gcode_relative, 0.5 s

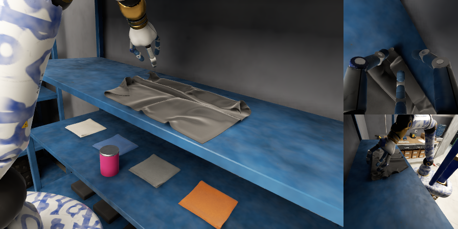R 327 511 1315, 30 60 -74, 94 -31 13, 51, tips 0 -35 150, 28 16 149, -29 17 149. Camera 295 -276 1424, 15 91 -39, 99 -13 10

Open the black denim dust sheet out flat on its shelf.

G91 G1 X0.5 Y3.1 Z-7.7 A-3.0 B0.6 C-0.3 S49.2
M100 (thumb) 0.0 -2.7 -0.9
M100 (index) 2.5 1.4 -0.8
M100 (middle) -2.5 1.4 -0.8
